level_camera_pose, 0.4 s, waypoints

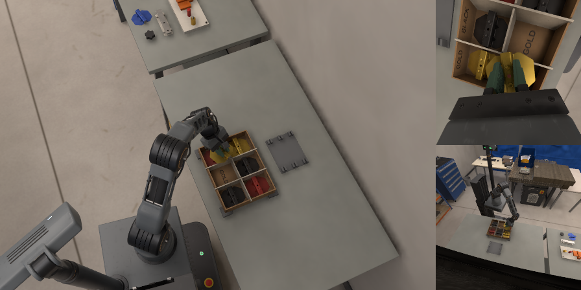R 44 1518 622, 43 82 -37, -66 1 -75, 20. Base. Camera 1613, 2 92 39, 100 -2 0
R511879406543582463434501425020 B500500500

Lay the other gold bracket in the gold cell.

R513881385523582448408501460000
